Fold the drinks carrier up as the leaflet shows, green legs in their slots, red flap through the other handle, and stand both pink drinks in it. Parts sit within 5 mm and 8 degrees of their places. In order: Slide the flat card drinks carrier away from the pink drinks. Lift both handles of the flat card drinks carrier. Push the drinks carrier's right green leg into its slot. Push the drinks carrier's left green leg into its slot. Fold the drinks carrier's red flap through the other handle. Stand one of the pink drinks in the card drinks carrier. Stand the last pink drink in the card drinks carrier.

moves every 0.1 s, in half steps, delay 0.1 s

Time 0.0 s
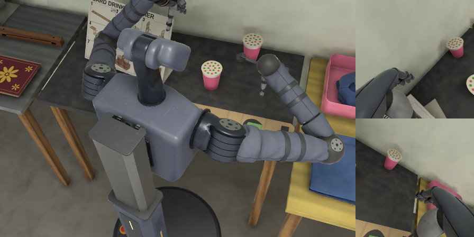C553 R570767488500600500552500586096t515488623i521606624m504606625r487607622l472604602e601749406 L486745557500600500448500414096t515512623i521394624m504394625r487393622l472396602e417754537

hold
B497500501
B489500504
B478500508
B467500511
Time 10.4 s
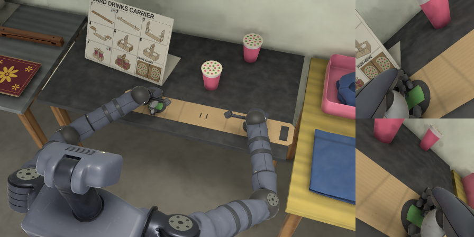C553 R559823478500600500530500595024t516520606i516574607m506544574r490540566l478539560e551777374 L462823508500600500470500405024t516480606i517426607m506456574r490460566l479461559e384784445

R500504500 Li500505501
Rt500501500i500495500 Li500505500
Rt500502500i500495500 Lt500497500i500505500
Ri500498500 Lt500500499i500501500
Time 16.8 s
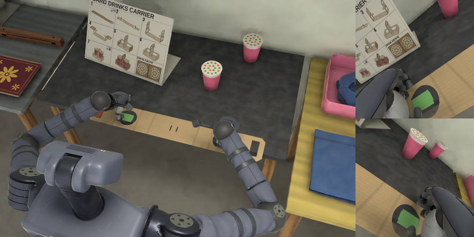C553 R528812462497600502532499595029t516517607i516577607m506543574r490540566l478539559e555778364 L430812494503600500468501405029t516483607i516423608m506456574r490459566l479461560e349783438

R514478459528500497500 L463478477523498486500
R507490457529502486500 L467490469533498491500
R505494457530502482500 L469496467536498497500e440496452
R505496455532502481500 L470498464536498497500
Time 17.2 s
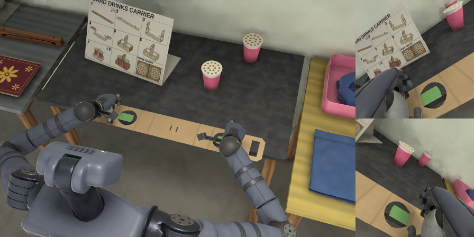C553 R532806454497598521532481593029t516517607i516577607m506543574r490540566l478539559e561776349 L422806491515598515470519407029t516483607i516423608m506456574r490459566l479461560e334782429

R504498453532502481500 L472500464536498497500
R504498453532502481500 L472500466538498496500
R503500456532502481500 L472500470538498496500
R504506462532502481500 L473506474536498495500
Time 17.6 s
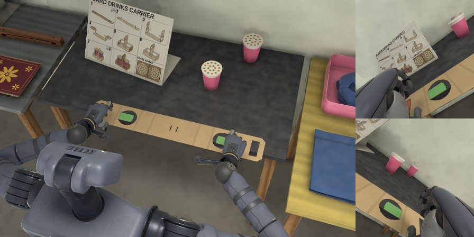C553 R534805444513587547528452583029t516517607i516577607m506543574r490540566l478539559e562775332 L415805483518587546473549417029t516483607i516423608m506456574r490459566l479461560e323782418

R508512469533502483500e491506449 L474514480538498494500
R512518474535500483500e488510454 L478520485538500494500e479512452
R515524478534500481500 L478522487538502494500
R513526480532500481500 L479524489538502496500
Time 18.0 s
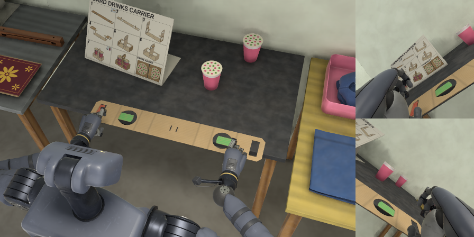C553 R536807438524570567520429568029t516517607i516577607m506543574r490540566l478539559e560776321 L410808480521570568476571434029t516483607i516423608m506456574r490459566l479461560e317783407

R513526480533498483500 L477526490538500494500
R513526480535498483500 L477526490538500494500
R511526480533498483500 L479524489536502495500e504518476
R505516488520498489500 L488514493522502496500e504508491
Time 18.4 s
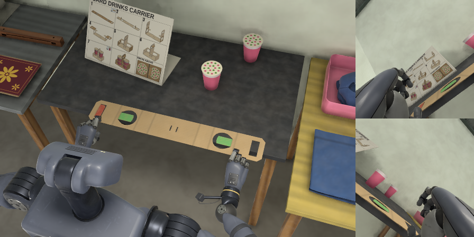C553 R539812434531548582509413548029t516517607i516577607m506543574r490540566l478539559e554783313 L405812478524548584478587457029t516483607i516423608m506456574r490459566l479461560e316788397

hold
hold
R500498500
hold
hold
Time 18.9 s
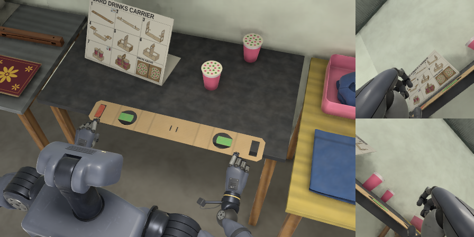C553 R540813433532542585506410543029t516517607i516577607m506543574r490540566l478539559e552785313 L404813477525542587479590462029t516483607i516423608m506456574r490459566l479461560e317789396

Lt500501501i500499502m500500501
Lt501505508i500493510m499499512
Lt502514515i503483516m499490532
Lt498523515i503475513m499461546
Lt498522508i505483506m501441537
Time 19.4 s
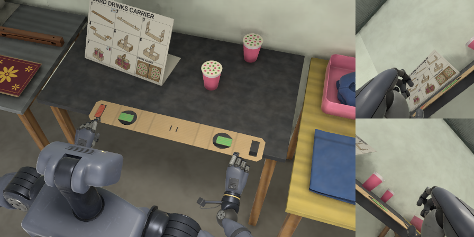C553 R540813433532542585506410543029t516517607i516577607m506543574r490540566l478539559e552785313 L404813477525542587479590462039t517489615i516414619m505456589r490459566l479461560e317789396

Lt499514502i506491500m501456518
Lt500505500m501475502
Lt500503499m501489499
hold
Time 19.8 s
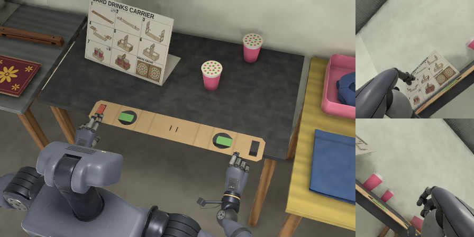C553 R540813433532542585506410543029t516517607i516577607m506543574r490540566l478539559e552785313 L404813477525542587479590462096t515510624i522397625m506403626r490459566l479461560e317789396

hold
hold
Rt500500501i500501502m500500501
Rt501496508i500507510m499501511
Rt503487515i502517516m499510532
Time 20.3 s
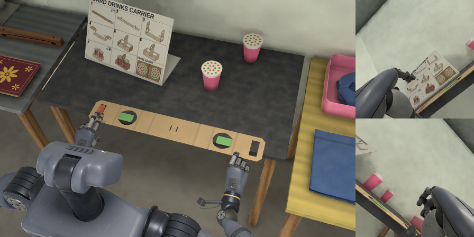C553 R540813433532542585506410543029t516517607i516577608m506543574r490540566l478539559e552785313 L404813477525542587479590462096t515513623i523396625m507394625r490459566l479461560e317789396

Rt499477515i505524513m499538546
Rt498477509i507519507m501559538
Rt499484502i503509501m501552518
Rt499493499i503501501
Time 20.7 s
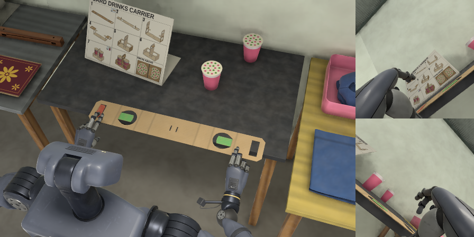C553 R540813433532543585506410543080t516495624i520603624m505577623r490540566l478539559e552785313 L404813477525542587479590462096t515513623i523396625m507394625r490459566l479461560e317789396

Rt499497499i502501500m500510499
hold
Rm500501500
hold
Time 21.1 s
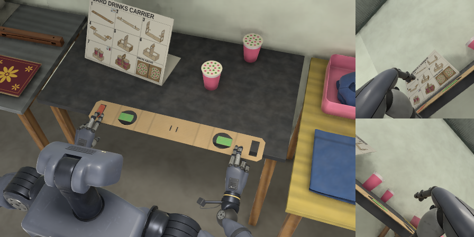C553 R540813433532542585506410543096t515488623i523604625m506606625r490540566l478539559e552785313 L404813477525542587479590462096t515513623i523396625m507394625r490459566l479461560e317789396

hold
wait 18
R503516505515500496500t500510501i500495500m500495500 L500518508515500496500t500491502i500505501m500506501
R505534513529498491500t500517501i500488500m500488500 L502536516529502491500t500484502i500512501m500513501
R505540519530498490500t500516501i500490500m500488500 L507540519530504490500i500510500m500512500
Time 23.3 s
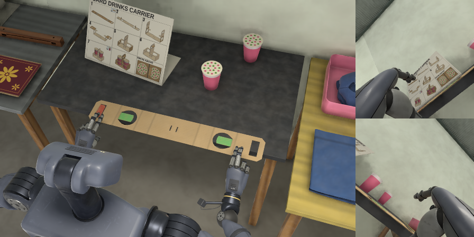C553 R540815434533535588503407536094t515493624i523600626m506603625r490540566l478539559e551788313 L404816479526535590481593469095t515509624i523400626m507397625r490459566l479461560e318791395

R506534523527498491500t500514500m500488500 L508532523527504491500m500511499
R507522527517498495500t500514500i500492499m500488500 L511520528517502494500i500506499m500511500
R509510535508498498500t500506500i500489500m500488500 L513508536508500498500t500498498i500510500m500512500
R512504538t500505500i500489500m500488500 L514504538t500492499i500511500m500512500
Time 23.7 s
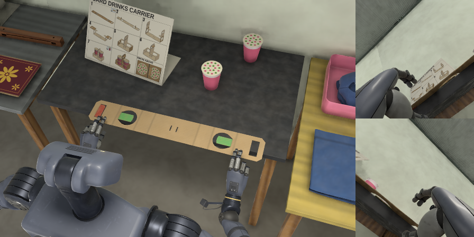C553 R542820439533518593498402520060t515512624i523588625m506587625r490540566l478539559e545798321 L406821484530518594486598486069t515496625i523411626m507413625r490459566l479461560e327800397

R512502536t500503500i500495500m500495500 L512502536500500500500t500490500i500510500m500505500
R507500521i500495500m500495500 L506500523t500490500i500504500m500504500
Rt500499500i500499500m500499500 Lt500496500i500503500
R500500500t500506499i500496499m500495499r500500499 Lt500497500
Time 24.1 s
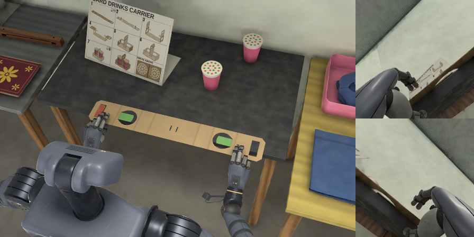C553 R544821446533518593497402520048t515516624i523579626m506578625r490540566l478539559e544800327 L408821491530517594486598486049t515485625i523422626m507422625r490459566l479461560e331802401

Rt500501500i500498500m500499500r501500500 Li500503500m500502500
R500500500t500506500i500496500m500497500r500500499 Lt500498500i500504500m500503500
Ri500496501m500496501r500500501 Lt500495500i500506500m500505500
Ri500495500 Li500506500m500505500
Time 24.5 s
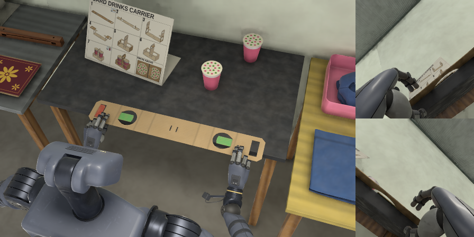C553 R544821446533518593498402520041t515519624i523575625m506575625r490540566l478539559e544801327 L408821491530517594486598486044t515483625i523425626m506425625r490459566l479461560e331802401

Rt500503500i500495500m501495500 Lt500495500i500506500m500505500
Rt500503501i500494500m501494500 Lt500495500i500506500m500505500
Ri500495500m500494500 Lt500495500i500506500m500505500
Rt500504500i500494500m500494500 Lt500495500i500506500m500505500
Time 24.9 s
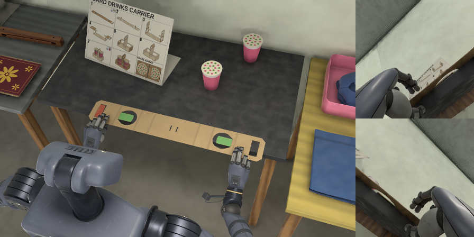C553 R544821446533518593498402520031t515523625i523569626m507568626r490540567l478539559e544800327 L408821491530517594486598486031t515477625i523433626m506431625r490459566l479461560e331802401

Rt500506500i500494500m500494500 Lt500495500i500506500m500505500
Rt500506500i500494500m500494500 Lt500495500i500506500m500505500
Rt500505500i500494500m500494500 Lt500495500i500506500m500505500
Rt500505500i500494500m500494500 Lt500495500i500506500m500505500
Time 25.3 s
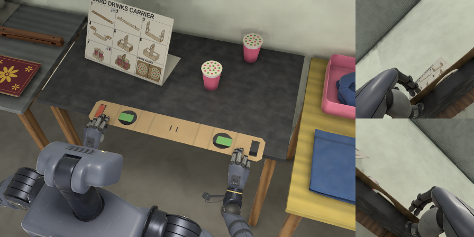C553 R544821446533518593498402520018t515529625i523562626m506561626r490540567l478539559e544800327 L408821491530517594486598486018t515471625i523440626m506437625r490459566l479461560e331802401

Rt500506500i500494500m500494500 Lt499495500i500507500m500505500
Rt500506500i500494500m500494500 Lt499494500i500507500m500505500
Rt500506500i500493500m500494500 Lt500494500m500505500
Rt500506499m500496499 Lt500494500i500503499m500505500
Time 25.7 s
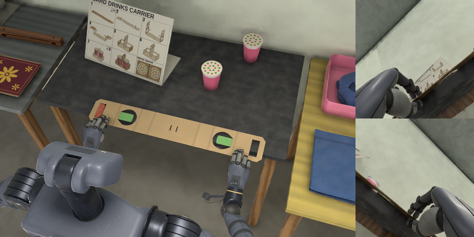C553 R544821446533518593498402520004t515535625i524554626m506554626r490540567l478539559e544800327 L408821491530517594486598486005t515465625i524447626m506443625r490459566l479461560e331802401

Lt500499500m500505500
Rt501513496i498493497m499494497r500500498l501500499 Lt501488496i498509497m499504498r500500499l500500499
Rt502523490i497488494m499489494r500500497l501501497 Lt502478490i496515494m499508494r500500497l500500497
Rt504531485i496484492m498486492 Lt504470485i494519491m499511492
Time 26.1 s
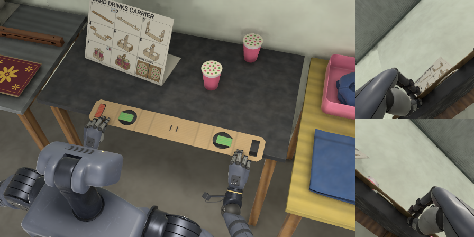C553 R544821446533518593498402520000t515538625i524552626m506551625r490540566l479539559e544800327 L408821491530517594486598486000t515462625i524448626m506448625r490459565l479461559e331802401

Rr500500497l501500497 Li494519491r500500497l501500497
Ri495484493m497486492r500500497l500500498 Li493520491r500500497l501499498
Rt503530486l500500498 Ll501499498
R498500501500500500500r500500497l500501498 Lm497510495r500500497l500500498
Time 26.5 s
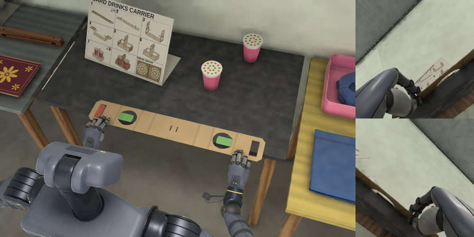C553 R544820446533517593497402519000t516539624i526551626m506550625r490540562l479540555e544801327 L408820491529517594487598487000t516460624i526448626m508449623r490459561l479460555e331802401

R498502501
Rt502531485r500501497l500501498 Lr499500497l500500498
hold
R498498501497500495500 L502498499502500506500
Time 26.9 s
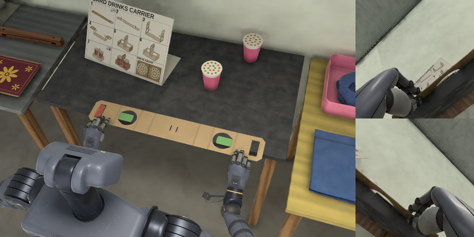C553 R544820446533517593498402519000t516538624i527550625m505549625r490540559l479541553e544801327 L408820491530517594487598487000t516461624i525449626m503450623r490460559l479460554e331802401

R497484503494500483500i492484493m500488493r500501498l500501498 L504484499505500517500t503471486r500499498l500499499
R495470505491498473500 L506470498507500527500
R495464505490498470500 L506464498510500530500
R495466503490500470500i496484492r499501499 L507466496510500530500r500498499l500499499
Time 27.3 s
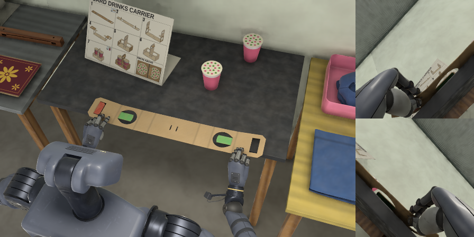C553 R543817446535517592487404523000t515539624i523551626m505549625r490542557l478542551e546798326 L409817491527517595476596490000t515461624i525450626m503450623r490459557l478459552e329800402

R490468503491500471500 L509468496510500530500
R486468504491500471500 L514468496509500529500
R484466508491500471500 L518464497509502529500
R479464514491498473500 L524460498509502527500
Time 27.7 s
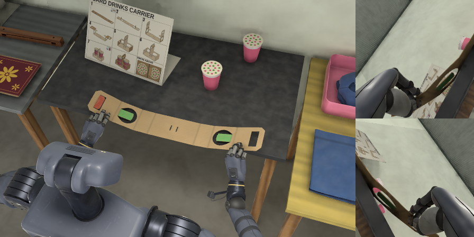C553 R542809447539515591463412531000t514539624i522551625m505549625r489542556l478542551e550793324 L411809490523515596452588498000t514462624i524451625m503450623r490457556l478458551e324795403

R474460519493498481500 L532458502505500519500
R470460526496500491500 L539460506503500510500
R466462536500500500500 L550464510498502501500
R462468543502500508500 L557470512496502493500
